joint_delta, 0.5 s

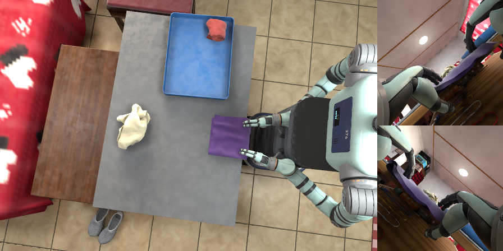R joints -8 13 -53 105 -78 -48 107, 344 -12 791, 73 17 -67, 66 8 74, 57, tips 13 5 105, 18 75 106, 3 74 105. L joints -17 24 -39 114 -84 -33 112, 345 122 790, 72 -18 -67, -67 8 -74, 57, tips 13 -4 105, 18 -73 105, 3 -74 105. Torso joints 263. Base. Camera 616 173 2034, 2 -12 -99, -99 -13 0

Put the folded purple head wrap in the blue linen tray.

R505494509515526509463471t500515500i500485500m500485500 L505498510519538515451470t500485500i500515500m500515500 B500500500
